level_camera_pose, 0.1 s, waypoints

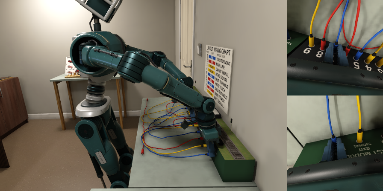R 245 457 659, 17 98 -1, 5 0 100, 11. L 253 458 980, 17 97 -15, 5 15 99, 11. Base. Camera 508, -2 30 95, 100 5 0
R561614415517598499505500600011 L563614495517597485505515599011 B500500500

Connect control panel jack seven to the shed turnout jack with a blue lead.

R561614414517598499505500600000 L563614496516597485505514599000
